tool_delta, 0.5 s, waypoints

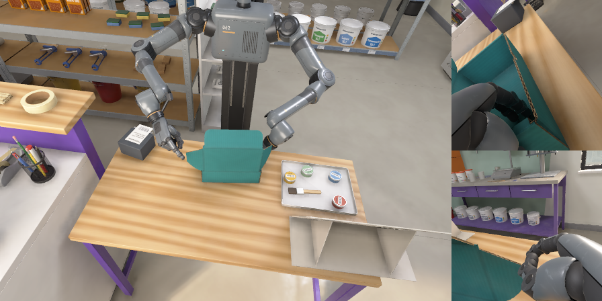R -143 772 732, 67 74 -3, -4 0 -100, 0, tips 35 77 95, 30 110 121, 6 41 65, -13 38 60. L 155 933 800, 2 100 -1, 100 -2 8, 87, tips 17 5 124, 28 -96 125, 6 -102 124, -17 -92 121. Base. Camera 1752, 3 73 68, 100 -3 0

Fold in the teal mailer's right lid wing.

R498496550502500499500t501501500i500500500m500500500r500500500 L500501504498501500497t500499500i500500500m500504501r500500500 B500500500
